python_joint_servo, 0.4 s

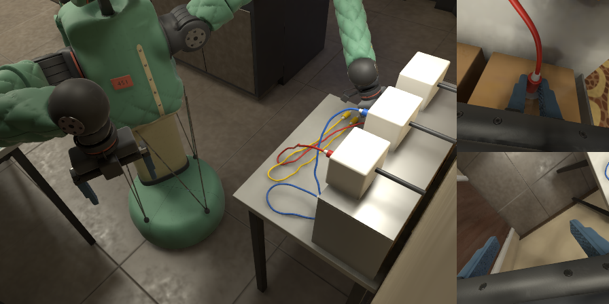R joints 122 39 -97 99 -64 98 -119, 728 -135 412, 0 0 -100, 0 100 0, 110. L joints -5 113 -19 117 70 -40 65, 646 672 67, 46 20 -86, -39 92 0, 19. Torso joints 573. Base. Camera 1216 -79 974, -62 22 -76, 44 89 -10
right.servo_j([2.131, 0.676, -1.701, 1.735, -1.109, 1.717, -2.077])
right.gripper.move(0.110)
left.servo_j([-0.087, 1.979, -0.328, 2.035, 1.221, -0.705, 1.134])
left.gripper.move(0.019)
torso.move(0.573)
base.move(0.000, 0.000, 0.000)

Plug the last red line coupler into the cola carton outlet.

right.servo_j([2.132, 0.677, -1.701, 1.735, -1.109, 1.717, -2.077])
left.servo_j([-0.081, 1.981, -0.334, 2.036, 1.227, -0.702, 1.128])
left.gripper.move(0.032)
base.move(0.000, 0.000, 0.001)
